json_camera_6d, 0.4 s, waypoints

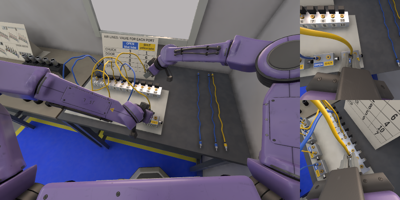R -17 -148 652, -51 22 83, 54 -68 50, 11. L -8 61 564, 29 5 95, 87 40 -29, 11. Base. Camera 1486, 0 -60 -80
{"right": {"position": [-0.017, -0.148, 0.652], "rotation": [-0.672, -0.704, -0.228, 0.538, -0.676, 0.503], "gripper": 0.011}, "left": {"position": [-0.008, 0.061, 0.564], "rotation": [0.394, -0.916, -0.069, 0.871, 0.397, -0.290], "gripper": 0.011}, "base": [0.000, 0.000, 0.000]}

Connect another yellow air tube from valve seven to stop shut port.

{"right": {"position": [-0.066, -0.121, 0.718], "rotation": [-0.557, -0.776, -0.297, 0.625, -0.627, 0.465], "gripper": 0.000}, "left": {"position": [0.024, 0.073, 0.570], "rotation": [0.165, -0.974, -0.154, 0.972, 0.187, -0.140], "gripper": 0.000}, "base": [0.000, 0.000, 0.000]}
